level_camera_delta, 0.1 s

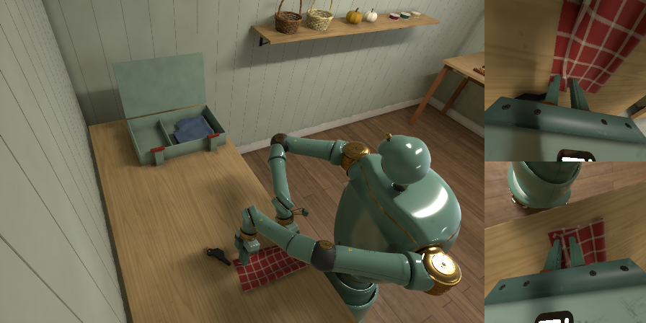R 309 1077 617, 30 90 -32, 36 -42 -83, 16. L 108 1076 532, -6 94 -33, 44 -28 -85, 20. Base. Camera 1103, 7 70 71, 100 -10 0

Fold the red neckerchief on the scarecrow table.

R493499513517498508503 L493499513512502503500 B500500500
